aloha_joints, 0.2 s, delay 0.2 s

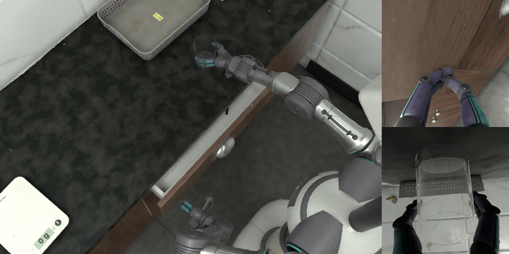R joints 110 -4 -10 55 -15 14 -65, 609 -195 193, 93 -1 -37, 1 100 0, 70, tips 0 -41 97, 8 40 97, -8 41 97. L joints 87 31 25 112 -17 79 -17, 370 192 1, 91 0 -42, -41 -26 -88, 0, tips 0 -6 92, 8 4 94, -8 4 94. Torso joints 231. Camera 155 359 1273, 27 -28 -92, -74 -67 -2
[1.515, 0.540, 0.428, 1.954, -0.290, 1.373, -0.297, 0.00, 0.000, -0.006, 0.092, 0.008, 0.004, 0.094, -0.008, 0.004, 0.094, 1.918, -0.064, -0.178, 0.962, -0.265, 0.239, -1.131, 0.85, 0.000, -0.041, 0.097, 0.008, 0.040, 0.097, -0.008, 0.041, 0.097, 0.231]

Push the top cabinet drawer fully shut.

[1.536, 0.482, 0.466, 1.736, -0.228, 1.162, -0.270, 0.00, 0.000, 0.002, 0.096, 0.008, -0.001, 0.097, -0.008, -0.001, 0.097, 1.916, -0.064, -0.178, 0.959, -0.264, 0.237, -1.131, 0.67, 0.000, -0.026, 0.098, 0.008, 0.028, 0.098, -0.008, 0.029, 0.098, 0.231]
